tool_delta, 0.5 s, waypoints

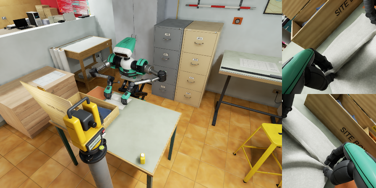R -361 1046 1369, -1 100 -5, -28 -5 -96, 5, tips 17 39 122, 21 58 125, 4 59 125, -13 53 121, -28 55 109. L -190 1046 1276, -4 100 -4, 64 6 76, 1, tips 17 -40 122, 21 -57 125, 4 -56 125, -13 -51 122, -28 -53 109. Base. Camera 1862, -1 59 81, 100 1 0

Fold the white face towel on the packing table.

R501502465500499500495t500512495i500489496m500494498r500500500l500499500 L499500465500499500499t500488495i499511496m501506498r500501500l500500500 B500500500
